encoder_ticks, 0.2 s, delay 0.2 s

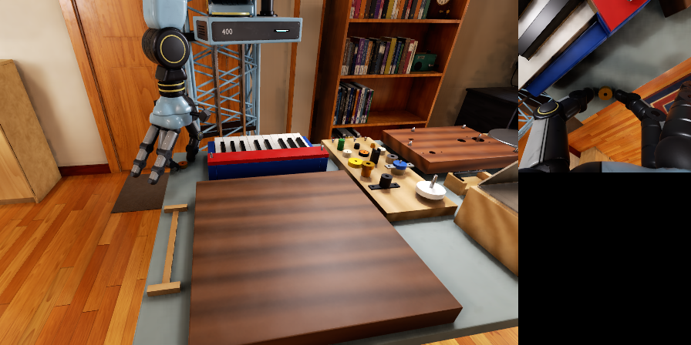R joints 30 49 -7 125 42 8 -22, 455 -296 -10, 0 0 -100, 57 -82 0, 34, tips 0 -30 176, 30 124 157, 0 27 178, -30 124 158. Torso joints 580. Camera 1136 -387 337, -78 37 -51, 42 91 1
2393,2606,1965,3474,2531,2142,1795,34,0,-30,176,30,124,157,0,27,178,-30,124,158,580

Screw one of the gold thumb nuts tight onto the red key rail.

2399,2610,1972,3472,2531,2136,1793,29,0,-27,175,30,125,157,0,24,178,-30,125,157,580
